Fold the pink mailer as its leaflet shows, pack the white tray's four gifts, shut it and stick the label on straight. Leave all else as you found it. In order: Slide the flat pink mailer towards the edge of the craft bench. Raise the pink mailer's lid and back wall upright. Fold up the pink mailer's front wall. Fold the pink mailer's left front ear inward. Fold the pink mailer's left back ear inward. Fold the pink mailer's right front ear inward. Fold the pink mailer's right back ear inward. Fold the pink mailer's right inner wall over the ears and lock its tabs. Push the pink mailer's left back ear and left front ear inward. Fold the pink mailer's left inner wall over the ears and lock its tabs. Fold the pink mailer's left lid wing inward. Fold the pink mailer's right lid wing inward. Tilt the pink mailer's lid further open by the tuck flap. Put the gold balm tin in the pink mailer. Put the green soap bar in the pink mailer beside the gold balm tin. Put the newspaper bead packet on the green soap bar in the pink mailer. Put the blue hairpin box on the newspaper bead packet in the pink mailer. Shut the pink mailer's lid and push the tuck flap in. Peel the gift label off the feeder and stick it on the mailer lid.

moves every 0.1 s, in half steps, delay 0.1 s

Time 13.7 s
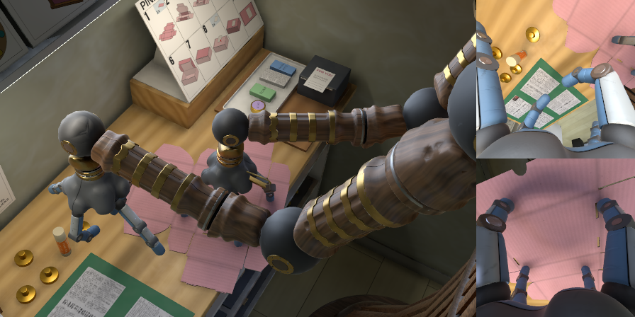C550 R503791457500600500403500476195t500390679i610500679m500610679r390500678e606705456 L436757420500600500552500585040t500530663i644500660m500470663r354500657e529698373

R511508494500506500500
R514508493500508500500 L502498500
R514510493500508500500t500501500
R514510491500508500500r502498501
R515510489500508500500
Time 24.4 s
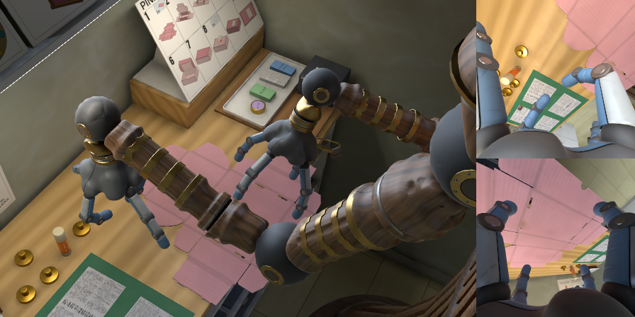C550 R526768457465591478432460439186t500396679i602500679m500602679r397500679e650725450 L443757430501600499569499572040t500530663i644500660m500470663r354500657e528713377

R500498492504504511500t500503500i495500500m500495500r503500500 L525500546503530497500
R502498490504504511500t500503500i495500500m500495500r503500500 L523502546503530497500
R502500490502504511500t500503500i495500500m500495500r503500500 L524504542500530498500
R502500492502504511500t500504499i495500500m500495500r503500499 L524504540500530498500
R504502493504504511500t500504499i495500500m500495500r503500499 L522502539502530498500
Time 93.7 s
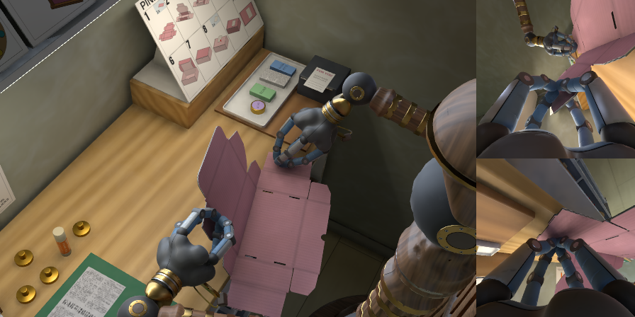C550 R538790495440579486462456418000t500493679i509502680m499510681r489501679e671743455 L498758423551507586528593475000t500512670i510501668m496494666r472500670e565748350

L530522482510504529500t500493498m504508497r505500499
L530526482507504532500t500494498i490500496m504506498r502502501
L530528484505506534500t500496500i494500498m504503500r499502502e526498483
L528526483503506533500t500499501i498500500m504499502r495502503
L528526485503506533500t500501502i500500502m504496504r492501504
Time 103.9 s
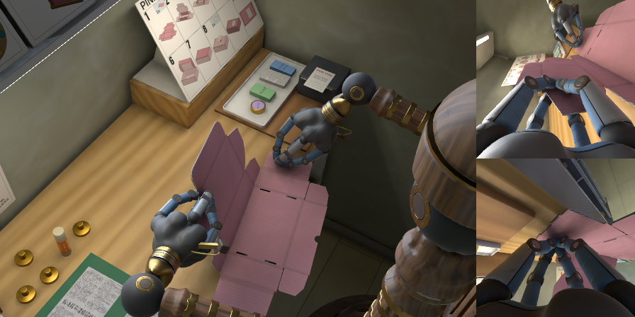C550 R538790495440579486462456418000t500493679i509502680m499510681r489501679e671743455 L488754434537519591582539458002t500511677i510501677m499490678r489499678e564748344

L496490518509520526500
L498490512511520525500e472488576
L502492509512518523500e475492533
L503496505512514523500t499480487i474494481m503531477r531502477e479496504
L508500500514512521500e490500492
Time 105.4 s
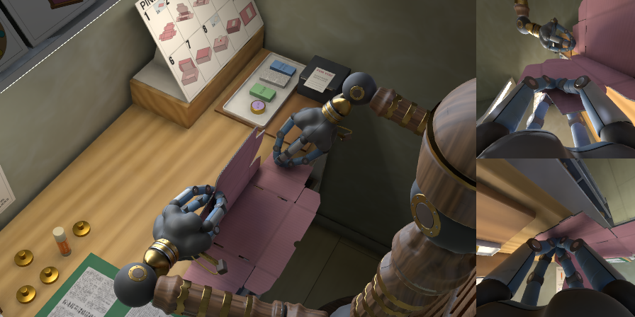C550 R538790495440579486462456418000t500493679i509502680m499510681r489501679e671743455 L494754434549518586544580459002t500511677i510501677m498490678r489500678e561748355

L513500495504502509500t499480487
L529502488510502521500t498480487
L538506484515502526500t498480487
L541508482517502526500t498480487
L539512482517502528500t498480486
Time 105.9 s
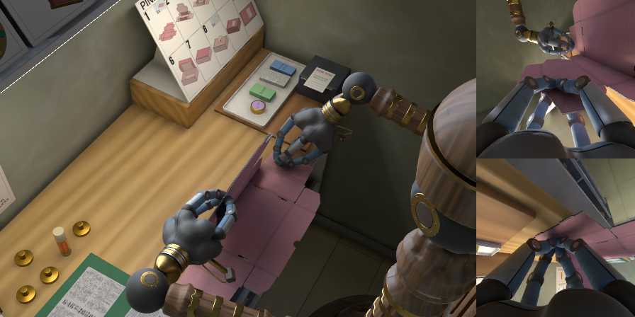C550 R538790495440579486462457418000t500493679i509502680m499510681r489500679e671743455 L499754431547518586531588465002t500511677i510500677m498490678r489500678e565748345

L539516482515502528500t498480486i475493482m505532476
L537520481515502526500t498480486
L537522481517502526500t498481486
L534524483517502526500t498481486i475492482
L533526487515502528500t498481487
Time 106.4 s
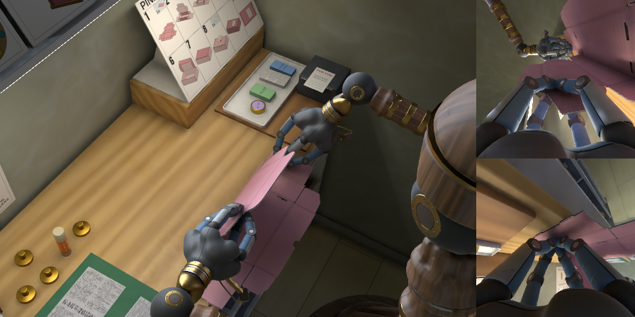C550 R538790495440579486462457418000t500493679i509502680m499510681r489500679e671743455 L509759426544516588507597478002t500511677i510500677m498490678r489499678e574746327

L533528489515502528500t498481487e524486454
L531528488515502528500t498481487r531504476
L532532486515500526500t498481487
L532534486517500528500t498481487
L529534488515500528500t498481487
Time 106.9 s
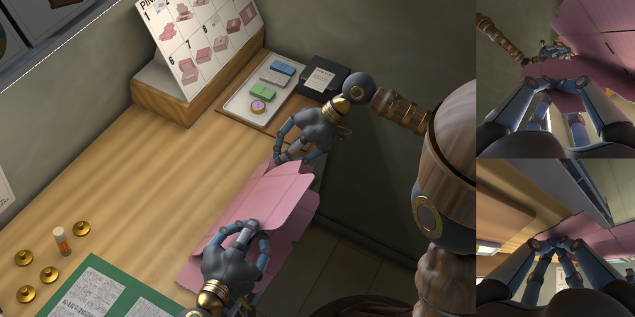C550 R538790495440579486462457418000t500493679i509502680m499510681r489500679e671743455 L516767422540514590482598493002t500511677i510501677m499490678r489499678e581743316

L523534488513500525500t498481487i476491482
L516524493509502516500t498481487m505532476
L509510498t498481487
L504502501500500502500t498481487
Lt498481487
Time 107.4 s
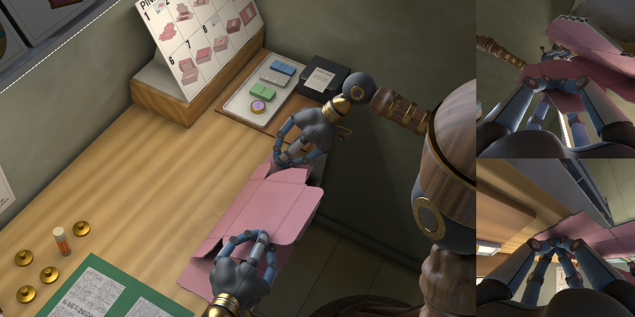C550 R538790495440579486462457418000t500493679i509502680m499510681r489500679e671743455 L520772420539511591468595502002t500511677i511501677m499490678r489499678e585741313

Lt497481488i476490483
Lt497481487r531505476
L495488505493500492500t497481487
L485472511488500481500t497481487m506532476
L476464515483500472500t497481487
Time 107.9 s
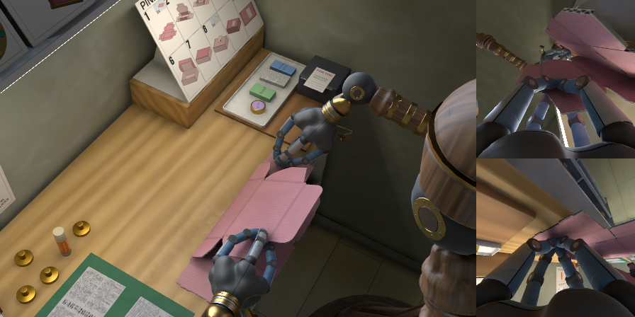C550 R538790495440579486462457418000t500493679i509502680m499510681r489500679e671743455 L519770420539512591472596499002t500511677i511500677m499490678r489500678e585741313

L472464519482500470500t497481487
L471464520481502472500t497481487e468512528
L469464520481500472500t497481487
L467466522482500470500t497481487
L465470521482500470500t497481487i476489483
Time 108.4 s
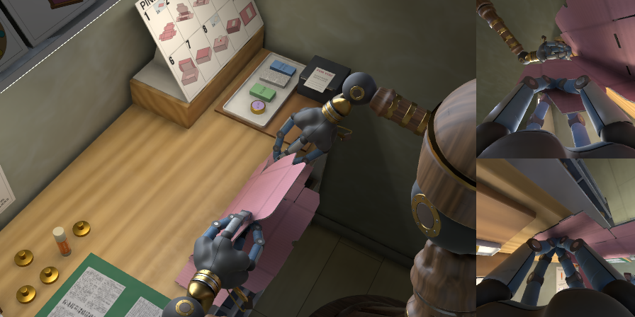C550 R538790495440579486462457418000t500493679i509502680m499510681r489500679e671743455 L511761425543516589500598482002t500511677i511500677m499490678r489500678e577744320

L462474523482500470500t497481487
L462476527482500470500t497481487
L460480526482500470500t497481487
L460486526481500472500t497481487
L460490526483500472500t497481487m507532475
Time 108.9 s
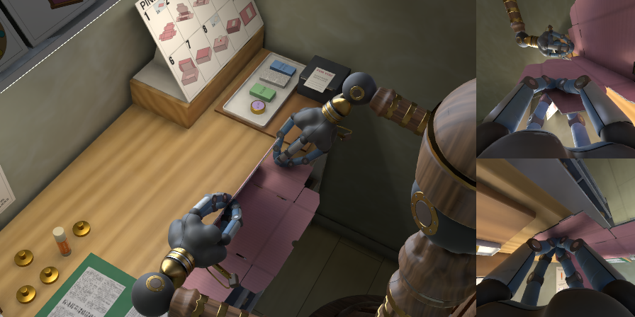C550 R538790495440579486462457418000t500493679i509502680m499510681r489500679e671743455 L500755432548517586529589465002t500511677i511500677m499490678r489500678e567748341

L462492523483502472500t497481487
L469496520485502476500t497481487
L476496515487500483500t497481487e470494543
L479498512491500486500t497481487r531506476e472494517
L481498510490500488500t497483489i478494485m503530479r529503479e472494508
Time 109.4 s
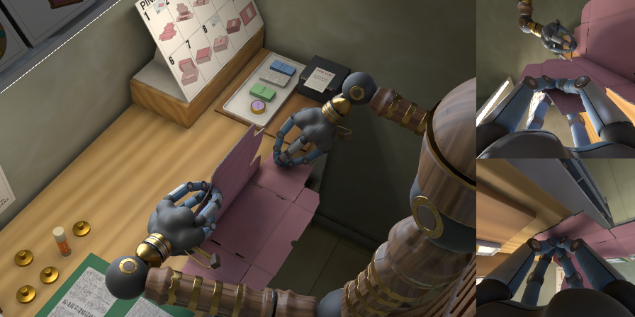C550 R538790495440579486462457418000t500493679i509502680m499510681r489501679e671743455 L491754437552517583548574454002t500511677i511500677m499490678r489500678e557747362

L487498505494500491500t499492495i490496494m503514491r514503491e480496506
Lt500501500i500499500m501500500r500499500
Li501500500m500499500r499500500
Lt500501500i502499500m501499500r499500500
Lt500501499i502499499m501499499r499500499
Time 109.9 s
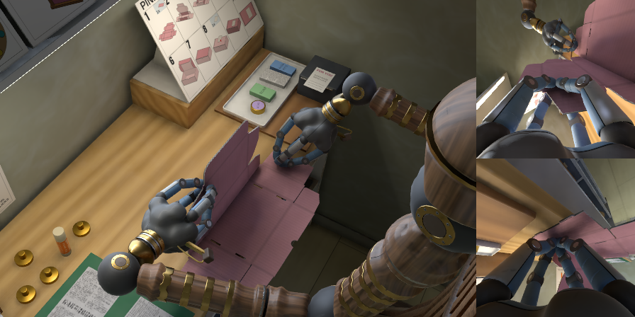C550 R538790495440579486462456418000t500493679i509502680m499510681r489500679e671743455 L489753438554517583553570452007t500513678i512501678m498487679r486499679e553746363

Lt500503499i503499499m501497499r498500499
Lt500512500i511499500m502487499r491501499
Lt500518500i517499501m502479499r485501500
Lt500520501i520500502m501478500r481501501
Lt500512501i515500502m501486501r485500501
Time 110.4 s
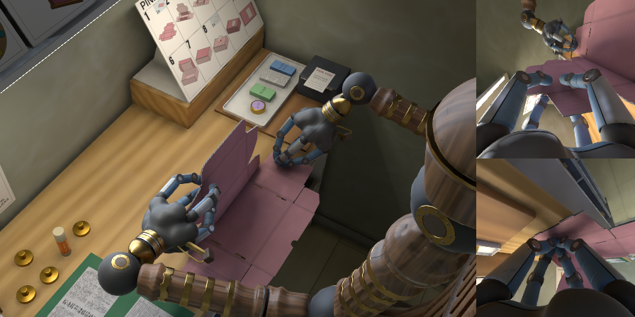C550 R538790495440579486462456418000t500493679i509502680m499510681r489501679e671743455 L489753438554517583553570452037t500528677i525500677m500472677r475500678e553746363

hold
Lt500501501
Lr498500500
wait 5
L500500498
hold
hold
L488502510494500491500e480496506
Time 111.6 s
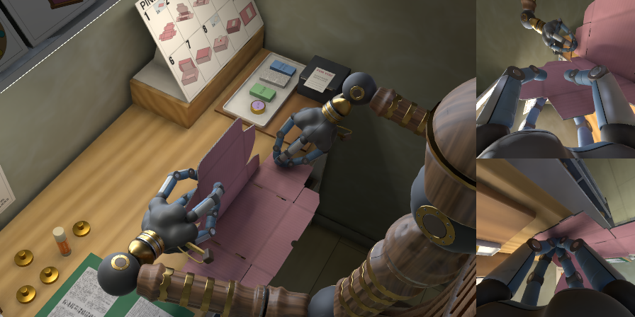C550 R538790495440579486462456418000t500493679i509502680m499510681r489501679e671743455 L489754438554517583553570452055t500537679i537500679m500463678r463500678e553746363

L474504519488500481500e463490513
L465506519487500477500e454488515
L463508521485500474500e450486514
L463508519483498476500e452484514
L468510518484498478500e456484513
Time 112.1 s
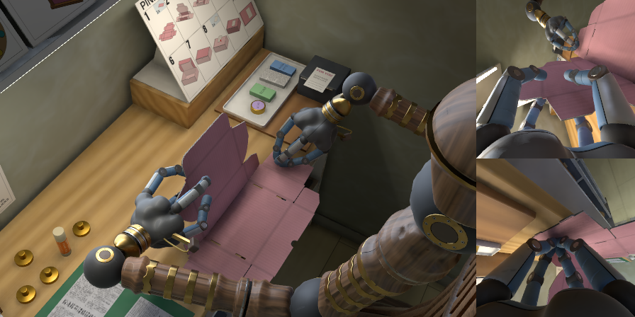C550 R538790495440579486462456418000t500493679i509502680m499510681r489501679e671743455 L482755442557515581563554445055t500537679i537500679m500463678r463500678e544744366

L481508514489500483500e470490508
L493502505
hold
L502498498
Lt500501500i501500500r499500500
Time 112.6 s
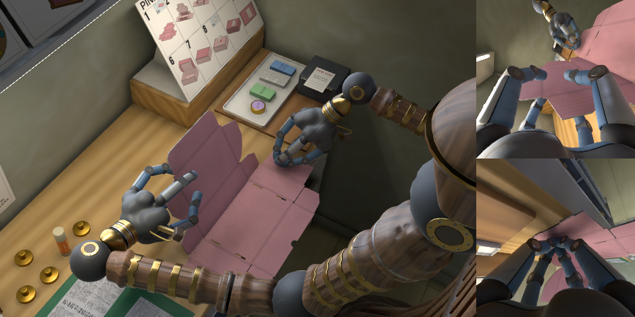C550 R538790495440579486462457418000t500493679i509502680m499510681r489500679e671743455 L477757445559515580569542441055t500537679i537500679m500463678r463500678e537741368

L493502503497498495500t500506500i506500500m500494500r494500500
L482508508493498486500t500512500i512500500m500488500r488500500
L477512513490500481500t500511500i511500500r489500500
L477514513488500481500
L479514512489500483500
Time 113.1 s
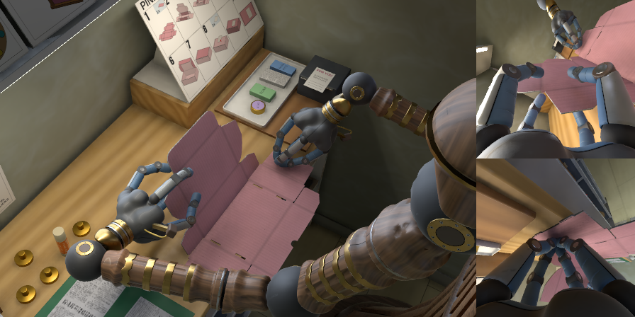C550 R538790495440579486462457418000t500493679i509502680m499510681r489500679e671743455 L473759447560513579573532440075t500548679i547500679m500453678r453500678e533739370

L481512510491500486500
L487508505492500490500
L496502501
L502500500498498500500
hold
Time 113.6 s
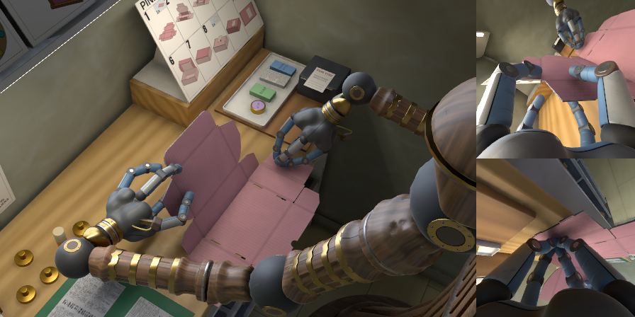C550 R538790495440579486462457418000t500493679i509502680m499510681r489500679e671743455 L469762449561512578576519438080t500550679i549500679m500451679r451500679e526736373

Lt500499500i499500500
L505492497499504504500t500494500i493500500m500505500r505500500e492498488
L509480494498508510500t500488500i488500500m500511500r511500500e490500478
L512474492495510513500t500488500i487500500m500511500r511500500e491500476
L516472493495512513500t500495500i494500500m500510500r510500500e489500475
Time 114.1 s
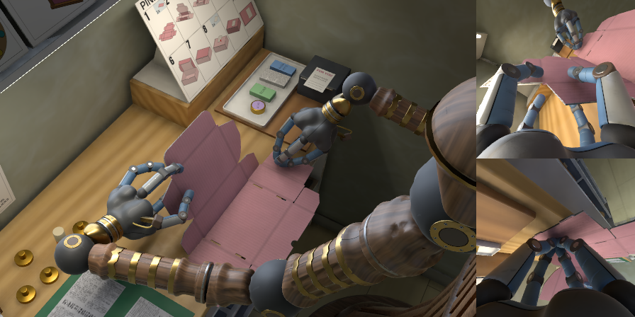C550 R538790495440579486462456418000t500493679i509502680m499510681r489500679e671742455 L470760449563515576574521436069t500544679i544500679m500455679r455500679e526736370

L515470495495512513500t500496500i495500500m500505500r505500500e485498476
L513470495495512513500t500499500i498500499m500501500r501500500e483496476
L509478496498510510500t500494498i491500497m500506498r505500498e485494483
L505490497t500499500i499500500m500502500r502500500
L502498498t500497499i495500499m500505499r505500499
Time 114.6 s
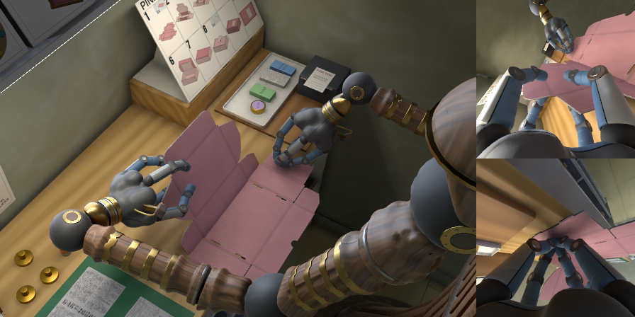C550 R538790495440579486462456418000t500493679i509502680m499510681r489500679e671743455 L473753447568527569563526427051t500535679i534500678m500464678r464500678e523736363

Lt500494498i492500497m500509497r509500497
Lt500487495i483500492m500517492r517500492
Lt500482491i475500486m500525486r525500486
Lt500483491i477500487m500523487r523500487
Lt500489495i485500492m500515492r515500493
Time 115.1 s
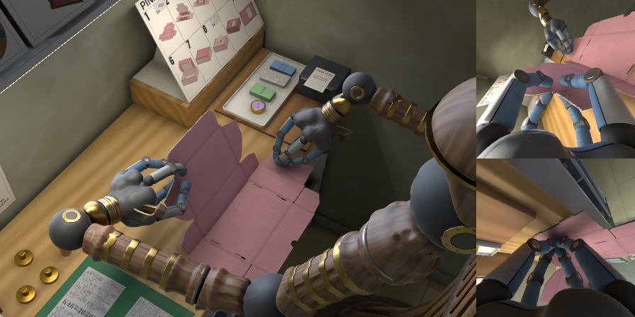C550 R538790495440579486462456418000t500493679i509502680m499510681r489500679e671742455 L473753447568527568563526427019t500521673i516500670m500483671r483500670e523736363

Li489498495m500510496
Li489498494m500510495
Li488498493r510501494
hold
hold
L523490488508500512500e523514480
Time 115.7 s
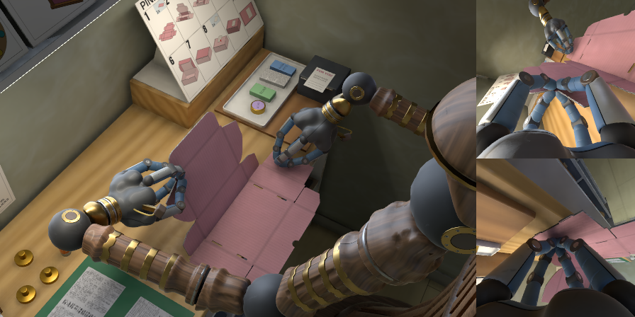C550 R538790495440579486462456418000t500493679i509502680m499510681r489500679e671742455 L473753447568527569563526427007t500515671i512502670m500488669r488499669e523736363

L543482479515500526500e550526468
L553480472518500532500
L553484472518502530500i488497492
L551490472518502530500
L551492474518502530500
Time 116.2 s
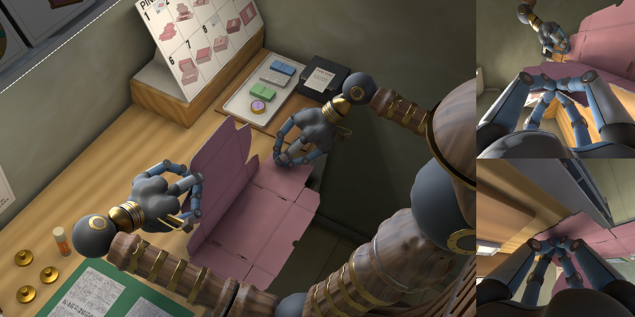C550 R538790495440579486462456418000t500493679i509502680m498510681r489500679e671742455 L484749441560533573554551433007t500515671i511502670m500488669r488499669e537742357

L551496474520502531500m500510493
L551500474520502531500
L551506474518502530500
L551510474517502528500i489497493
L548512475517502528500
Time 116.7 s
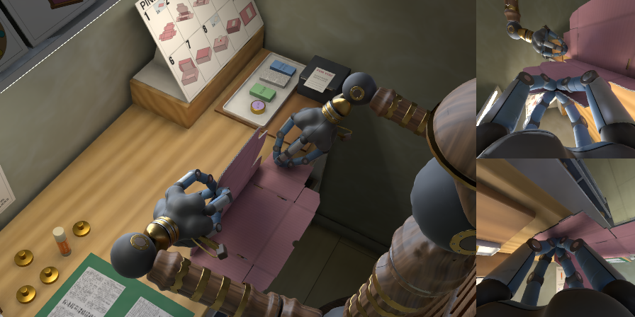C550 R538790495440579486462456418000t500493679i509502680m498510681r489500679e671742455 L496749434549536579535575444007t500514671i511502669m500488669r488499669e557747353

L546514477515502528500
L545518479515502526500
L545520481515502526500
L543524480515502526500
L543528480515502526500m500510495
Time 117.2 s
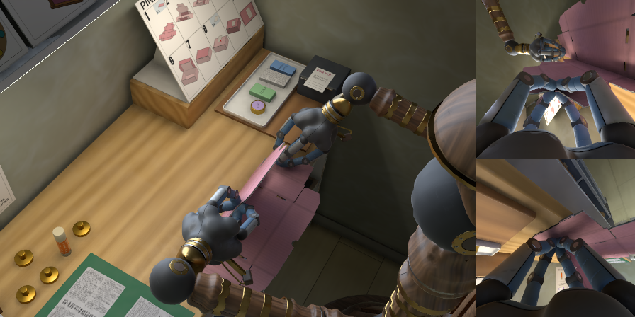C550 R538790495440579486462457418000t500493679i509502680m499510681r489500679e671743455 L508753427540535584513589456007t500514671i511502669m500488669r488499669e577748351

L541528480515502526500
L536528483513500525500
L524518493507500516500r510501493
hold
L502502502i488496492
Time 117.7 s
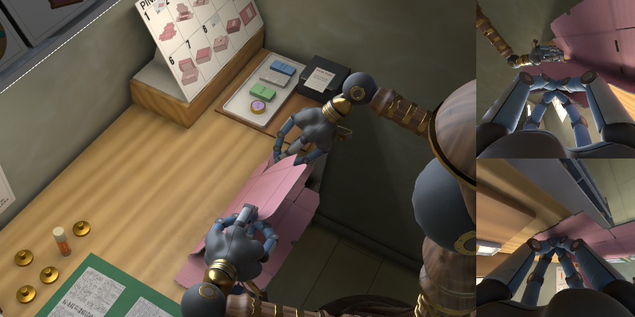C550 R538790495440579486462457418000t500493679i509502680m499510681r489500679e671743455 L515758423534533588495594466006t500514671i511502669m500489669r488499669e594746350

L502502502
Lr511502493
Le499500487
Lm500509495
Le496502481
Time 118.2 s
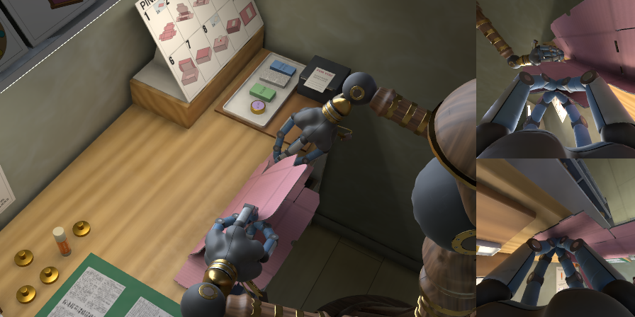C550 R538790495440579486462457418000t500493679i509502680m499510681r489500679e671743455 L515758423534533588495594466006t500514671i511502669m500489669r488499669e594746349

L502502502500500500500
Le496500481
hold
Le496498481
hold
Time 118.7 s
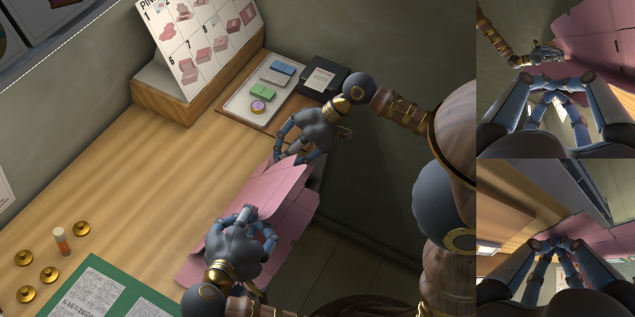C550 R538790495440579486462457418000t500493679i509502680m499510681r489500679e671743455 L515758423534533588495594467006t500514671i511502669m500489669r488499669e593746345

L509508498503500507500i488495492m500508495e509496477
L521524490509500516500e533492468
L532536484513500525500
L534540483517500528500
L532540484517500528500
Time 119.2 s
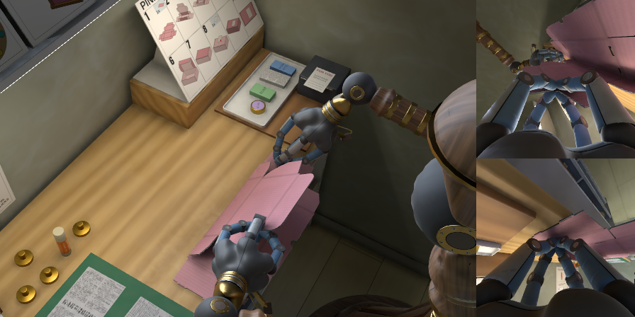C550 R538790495440579486462457418000t500493679i509502680m499510681r489500679e671743455 L520764420530530590482595474007t500514671i511502669m500488669r488499669e599745338

L529542488515500528500
L527546489515500528500m500510494r512503492
L525546489515500528500
L522546490513500525500
L520546492512500523500i488494492r512504492e515490477
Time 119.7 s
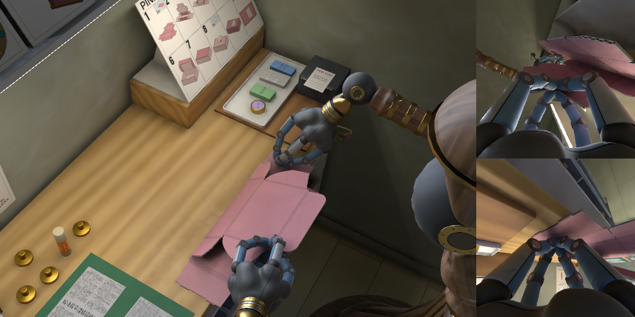C550 R538790495440579486462457418000t500493679i509502680m498510681r489500679e671743455 L526775417523523595457590489006t500514671i511502670m500488669r488498669e610741335

L518548492512500523500e508492471
L512548490513500525500r512505492e503496484
L508538491510500521500r512506492
L506522493
Li487493492r513507491
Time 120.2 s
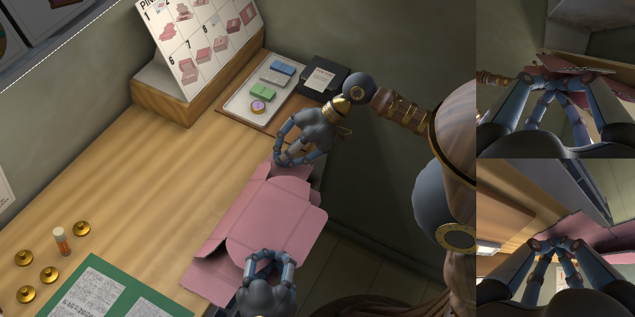C550 R538790495440579486462456418000t500493679i509502680m498510681r489501679e671743455 L529785415519516597440580499006t500514670i512503670m500489670r487497670e612739331

hold
L501502496i487492491
Lr514508491
Lt500497498
L501500496
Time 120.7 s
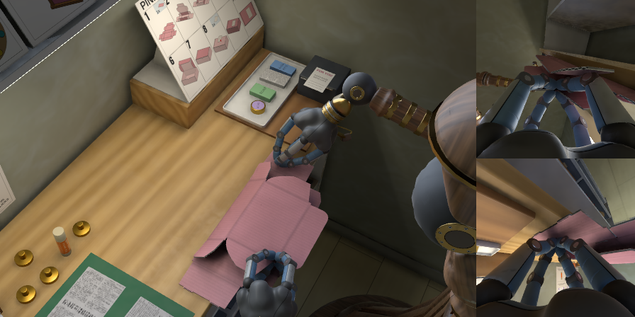C550 R538790495440579486462456418000t500493679i509502680m498510681r489501679e671743455 L529786415519516597440580499006t500514670i511503670m500489670r487497670e612739331

L496484499494500491500r514509490
L489462502488500479500i489497492r511503493
L485450505483500472500
L484450509483500472500
L479452510483500474500t500496497
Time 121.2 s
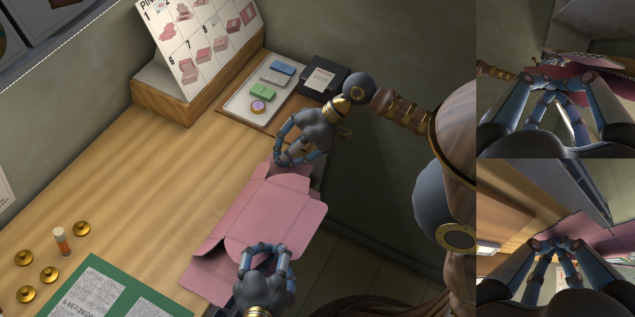C550 R538790495440579486462456418000t500493679i509502680m498510681r489500679e671743455 L527778416522521595453588491006t500514671i511503670m500489670r488498670e612739330

L477452512485500474500
L474454515485500472500i489497493
L474456515485500472500t500496498
L472458517485500474500
L470460518485500474500
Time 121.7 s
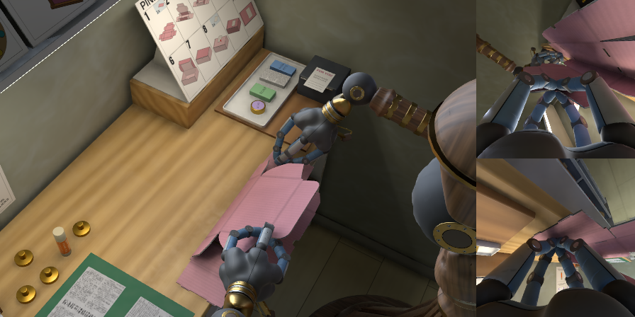C550 R538790495440579486462456418000t500493679i509502680m498510681r489500679e671743455 L521765420528529592476595477006t500514671i511503670m500489669r488498670e604742332

L467462520483500474500
L463466521483500472500
L461468522483500472500
L460468524483502472500
L460470524484502470500
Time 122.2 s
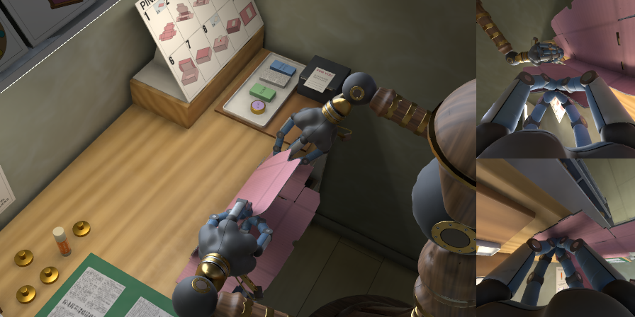C550 R538790495440579486462456418000t500493679i509502680m498510681r489501679e671743455 L511756425536534587502593462006t500514671i511503670m500489669r488498669e587747339

L458474526484500470500
L457480528483500472500
L457482528483500472500
L455486527481500472500
L455490527481500472500
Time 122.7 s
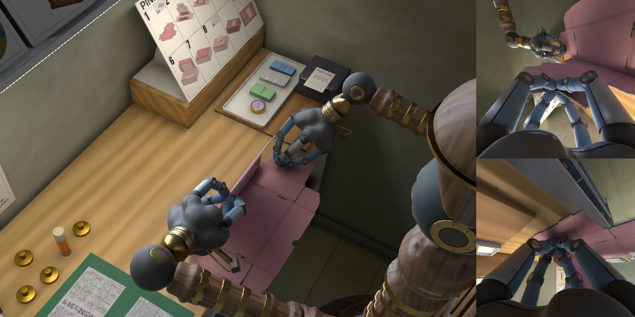C550 R538790495440579486462456418000t500493679i509502680m498510681r489500679e671743455 L499750432547536581527581449006t500514671i511503670m500489669r488499669e567748350

L462494525487500477500
L469496520490500481500
L474498517489500483500e456492515
L472500517489500483500t500497498i491497494m500508495r509501495e452490506
L463504521486500479500e440486506
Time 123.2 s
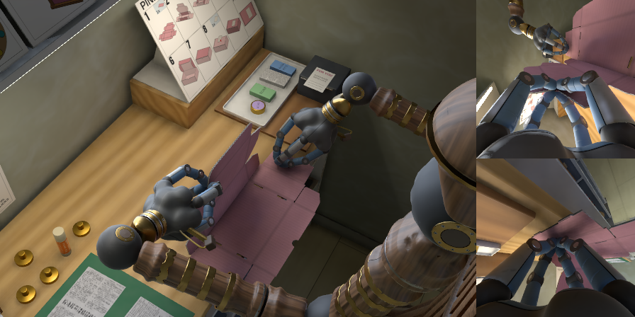C550 R538790495440579486462456418000t500493679i509502680m498510681r489500679e671743455 L490749438554535576543567439006t500514671i511503670m500489669r488499669e551746358

L463506521486500479500t500498499i494498497m500505497r505501497e441484508
L479504510492500488500t500500499i499500499m500501499r501500499
Lt500501500i501500500m500499500r499500500
Lt500501500i501500500m500499500r499500500
Lt500502500i502500500m500498500r498500500
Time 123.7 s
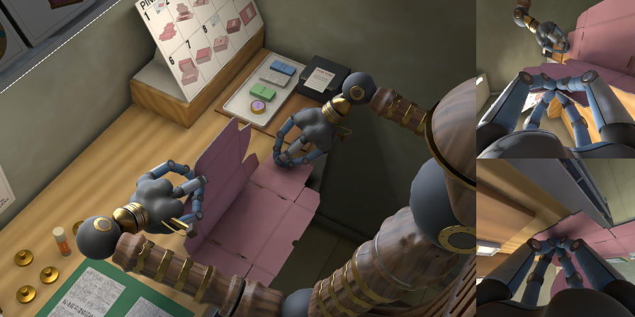C550 R538790495440579486462456418000t500493679i509502680m498510681r489500679e671743455 L484750441559534573550556434009t500515671i513503670m500487670r487498670e540743360

Lt500503500i502500500m500498500r498500500
Lt500511503i513499503m500487503r489501503
Lt500520506i523498507m500475507r478501507
Lt500522506i525498507m500475507r476501507
Lt500516504i518499505m500482505r481501505
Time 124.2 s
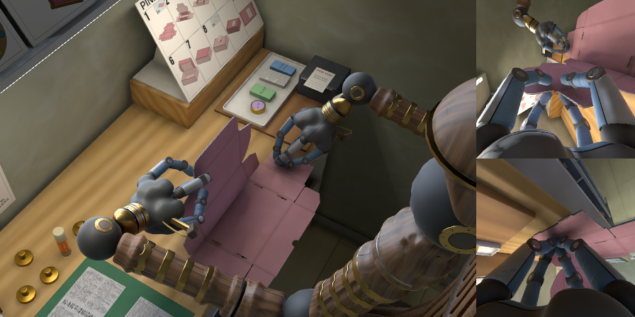C550 R538790495440579486462456418000t500493679i509502680m498510681r489500679e671743455 L484750441559534574550556434042t500532676i529501675m500470675r471499675e540743360

Li510499502m500490502r489501502
Lt500504501i505499501m500495501r494500501
Li503499501m500497501r497500501
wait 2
Li501500500
Le495498493
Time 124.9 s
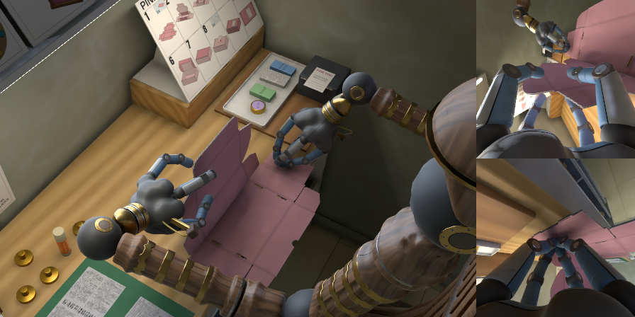C550 R538790495440579486462456418000t500493679i509502680m498510681r489500679e671743455 L484750441559534574550556434070t500544679i544500679m500455679r456500679e540743360

hold
Le493500484
hold
Le491498484
L502498500
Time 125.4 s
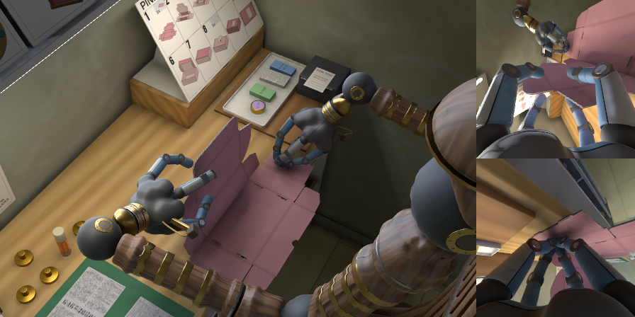C550 R538790495440579486462456418000t500493679i509502680m498510681r489500679e671743455 L484750441559534574550556434070t500544679i545500679m500455679r456500679e540743357

Le492498482
hold
Le492498482
Le490498479
Le490498479
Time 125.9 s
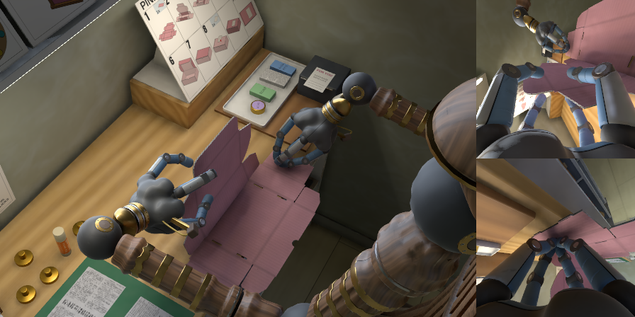C550 R538790495440579486462456418000t500493679i509502680m498510681r489500679e671743455 L484749441559534574550556434070t500544679i545500679m500455679r456500679e538743352

Le492496482
Le490496481
Le490496481
Le490496479
Le488494479
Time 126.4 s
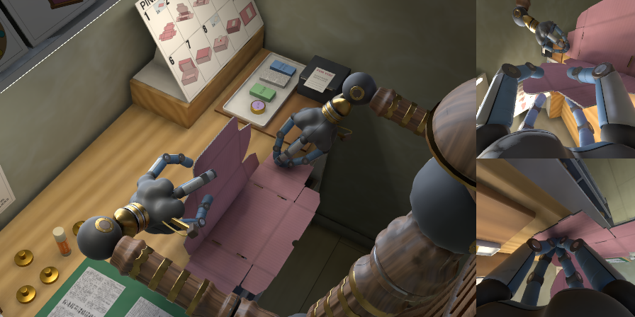C550 R538790495440579486462456418000t500493679i509502680m498510681r489500679e671743455 L484749441559534574550556434070t500544679i545500679m500455679r456500679e536742347

Le487494477
Le487494477
Le487494475
Le485492474
Le483490472
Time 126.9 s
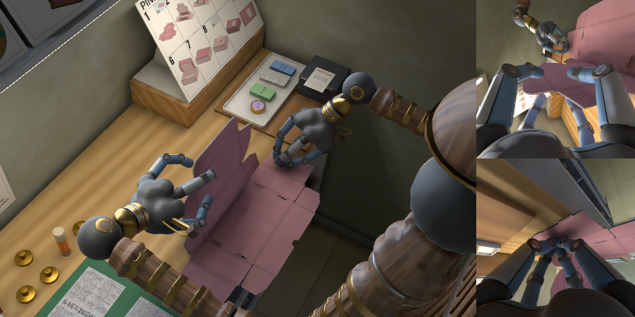C550 R538790495440579486462456418000t500493679i509502680m498510681r489500679e671743455 L484750441559534574550556434070t500544679i545500679m500455679r456500679e533741341

Le482488470
Le480488469
Le480486469
Le478484467
Le476482466
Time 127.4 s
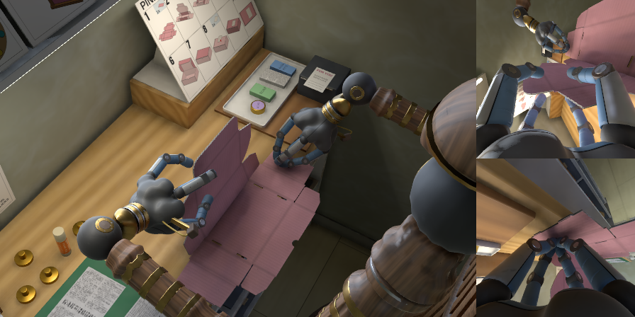C550 R538790495440579486462456418000t500493679i509502680m498510681r489500679e671743455 L484749441559534574550556434070t500544679i545500679m500455679r456500679e528738332

Le474480466
Le473478466
Le471476465
Le471474465
Le469472465
